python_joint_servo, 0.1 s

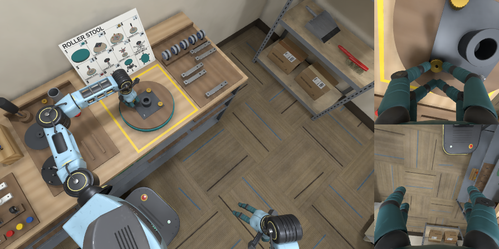R joints 115 71 -82 113 -68 115 138, 376 -303 1048, 0 0 -100, 0 100 0, 112, tips 19 -66 131, 19 66 131, -19 66 131, -19 -66 131. L joints 89 79 -90 93 -90 89 -69, 454 457 848, 0 0 -100, 13 -99 0, 19, tips 19 17 130, 19 -18 131, -19 -5 126, -19 5 127. Torso joints 589. Base. Camera 220 -29 1861, 32 17 -93, 66 -75 9
right.servo_j([2.012, 1.241, -1.433, 1.979, -1.191, 2.010, 2.405])
right.gripper.move(0.112)
right.move_thumb(0.019, -0.066, 0.131)
right.move_index(0.019, 0.066, 0.131)
right.move_middle(-0.019, 0.066, 0.131)
right.move_ring(-0.019, -0.066, 0.131)
left.servo_j([1.549, 1.380, -1.571, 1.616, -1.577, 1.550, -1.208])
left.gripper.move(0.019)
left.move_thumb(0.019, 0.017, 0.130)
left.move_index(0.019, -0.018, 0.131)
left.move_middle(-0.019, -0.005, 0.126)
left.move_ring(-0.019, 0.005, 0.127)
torso.move(0.589)
base.move(0.000, 0.000, 0.000)

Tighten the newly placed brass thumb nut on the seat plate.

left.servo_j([1.543, 1.383, -1.563, 1.603, -1.574, 1.551, -1.437])
left.gripper.move(0.004)
left.move_thumb(0.019, -0.004, 0.121)
left.move_index(0.019, 0.015, 0.113)
left.move_middle(-0.019, 0.013, 0.115)
left.move_ring(-0.019, -0.013, 0.115)
